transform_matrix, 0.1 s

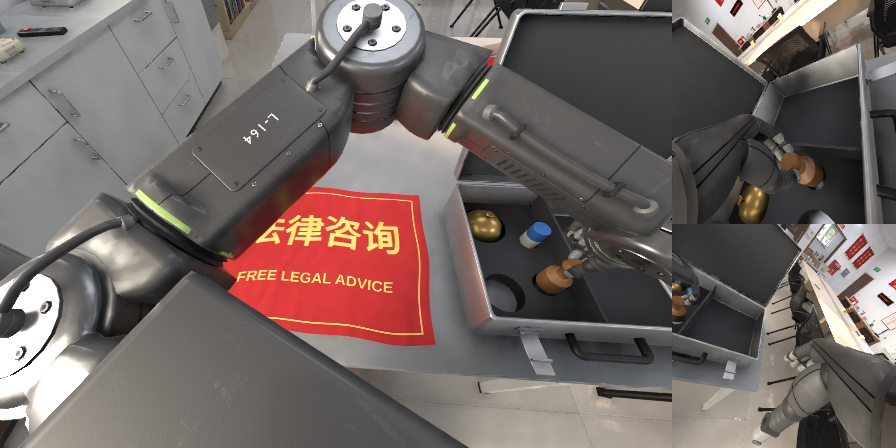R 346 -451 1031, 0 0 -100, 100 0 0, 81, tips 13 -10 103, 18 89 104, 3 89 105, -11 90 102, -24 88 86. L 442 -186 886, 0 0 -100, -95 32 0, 19, tips 13 -23 105, 20 -55 105, 5 -54 105, -9 -36 47, -18 -35 43. Base. Head 30 55. Camera 115 33 1241, 49 29 -82, 50 -87 0
right matrix: -0.002 1.000 -0.002 0.346 1.000 0.002 0.001 -0.451 0.001 -0.002 -1.000 1.031; gripper: 0.081; thumb: 0.013 -0.010 0.103; index: 0.018 0.089 0.104; middle: 0.003 0.089 0.105; ring: -0.011 0.090 0.102; little: -0.024 0.088 0.086
left matrix: -0.325 -0.946 0.003 0.442 -0.946 0.325 -0.001 -0.186 0.000 -0.003 -1.000 0.886; gripper: 0.019; thumb: 0.013 -0.023 0.105; index: 0.020 -0.055 0.105; middle: 0.005 -0.054 0.105; ring: -0.009 -0.036 0.047; little: -0.018 -0.035 0.043
base: 0.000 0.000 0.000
head: 0.525 0.961

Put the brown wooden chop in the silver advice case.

right matrix: -0.002 1.000 -0.001 0.346 1.000 0.002 0.000 -0.451 0.000 -0.001 -1.000 1.031
left matrix: -0.325 -0.946 0.003 0.442 -0.946 0.325 0.000 -0.185 0.000 -0.003 -1.000 0.881; gripper: 0.005; thumb: 0.013 -0.036 0.100; index: 0.019 -0.050 0.104; middle: 0.005 -0.047 0.102; little: -0.018 -0.034 0.043
head: 0.523 0.960
